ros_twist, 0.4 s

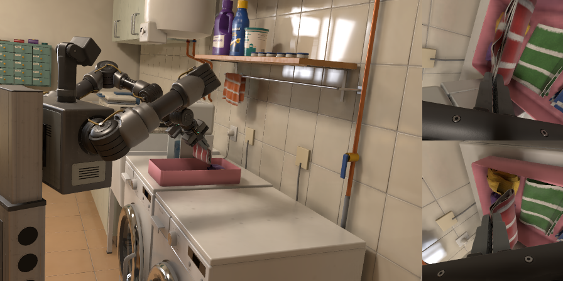R 648 -84 1023, 75 5 -66, -66 14 -74, 4. L 681 42 1023, 67 -33 -66, -66 14 -74, 4. Base. Camera -591 -1349 1375, 70 69 -18, 71 -70 8

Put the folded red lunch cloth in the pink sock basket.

right_twist: {linear: {x: 0.023, y: -0.007, z: -0.053}, angular: {x: -0.01, y: -0.05, z: -0.16}}
right_gripper: {position: 0.000}
left_twist: {linear: {x: 0.040, y: -0.012, z: -0.052}, angular: {x: -0.02, y: -0.03, z: -0.16}}
left_gripper: {position: 0.000}
cmd_vel: {linear: {x: 0.000, y: 0.000}, angular: {z: 0.000}}
